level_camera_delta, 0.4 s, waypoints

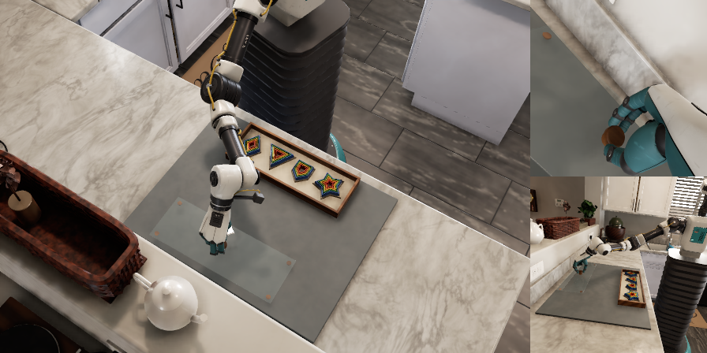R -116 1572 749, 0 100 0, -29 0 -96, 21, tips 15 28 124, 24 64 125, 6 65 125, -10 40 61, -21 39 55. Base. Camera 1642, 0 85 53, 100 -1 0

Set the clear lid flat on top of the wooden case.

R513472517500501500484t504532487i497483494m499486494r500501496l500501497 B500500500
